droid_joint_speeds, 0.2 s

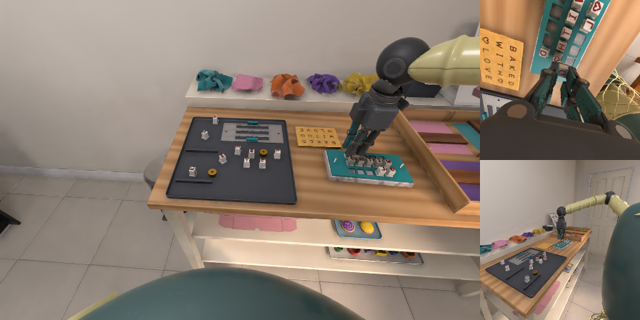R joints 128 38 58 115 115 73 135, 646 -108 948, 0 1 -100, -94 -34 -1, 15. Torso joints 505. Camera 124 29 1354, 63 26 -73, 37 -93 0

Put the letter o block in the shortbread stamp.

[0.04, 0.34, -0.20, 0.10, -0.12, -0.01, 0.04, 0.92, 0.000]
